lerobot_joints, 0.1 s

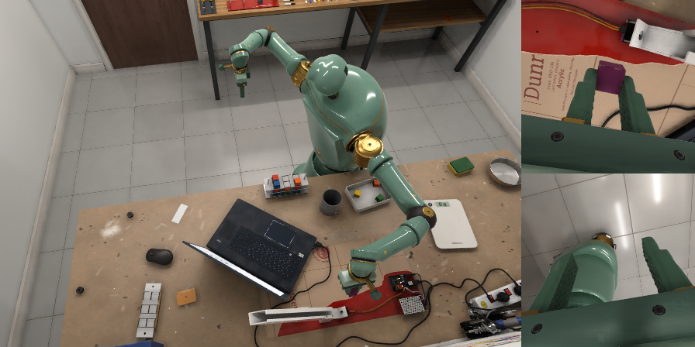R joints 137 88 -96 128 -126 134 9, 399 -389 911, 0 0 -100, -29 -96 0, 68. L joints 100 94 -71 92 119 -118 -68, 440 636 870, 6 21 -98, 97 -25 0, 24. Torso joints 142. Base. Camera 838 717 2036, -23 -47 -85, -90 44 0
{"right_j1.pos": 136.7, "right_j2.pos": 87.8, "right_j3.pos": -96.1, "right_j4.pos": 127.9, "right_j5.pos": -125.6, "right_j6.pos": 134.5, "right_j7.pos": 8.8, "right_grip.pos": 62, "left_j1.pos": 100.3, "left_j2.pos": 93.9, "left_j3.pos": -71.3, "left_j4.pos": 92.0, "left_j5.pos": 118.9, "left_j6.pos": -118.2, "left_j7.pos": -67.9, "left_grip.pos": 22, "t1.pos": 141.5, "forward.pos": 0.0, "left.pos": 0.0, "turn_left.pos": 0.0}

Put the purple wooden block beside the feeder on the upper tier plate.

{"right_j1.pos": 136.7, "right_j2.pos": 87.8, "right_j3.pos": -96.1, "right_j4.pos": 127.9, "right_j5.pos": -125.6, "right_j6.pos": 134.4, "right_j7.pos": 8.8, "right_grip.pos": 62, "left_j1.pos": 100.7, "left_j2.pos": 94.4, "left_j3.pos": -67.3, "left_j4.pos": 100.4, "left_j5.pos": 126.3, "left_j6.pos": -127.5, "left_j7.pos": -55.2, "left_grip.pos": 0, "t1.pos": 141.5, "forward.pos": -0.1, "left.pos": 0.0, "turn_left.pos": 0.0}
